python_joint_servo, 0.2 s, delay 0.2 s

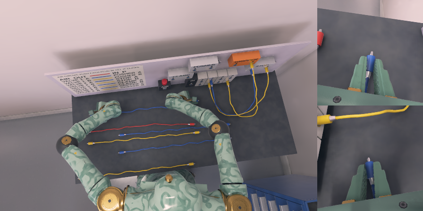R joints 94 -3 -120 55 106 -114 -5, 602 -134 33, 21 -67 -71, -95 -31 0, 13. L joints 91 52 -111 93 93 -120 3, 495 461 35, -3 71 -71, 100 4 0, 13. Torso joints 252. Base. Camera 269 65 1305, 23 1 -97, 4 -100 0
right.servo_j([1.633, -0.060, -2.087, 0.961, 1.850, -1.996, -0.082])
right.gripper.move(0.013)
left.servo_j([1.594, 0.902, -1.931, 1.621, 1.624, -2.092, 0.060])
left.gripper.move(0.013)
torso.move(0.252)
base.move(0.000, 0.000, 0.000)

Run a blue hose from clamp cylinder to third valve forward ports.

right.servo_j([1.755, 0.068, -2.081, 1.315, 1.763, -1.973, -0.113])
right.gripper.move(0.000)
left.servo_j([1.748, 0.861, -1.925, 1.848, 1.766, -2.289, 0.111])
left.gripper.move(0.000)
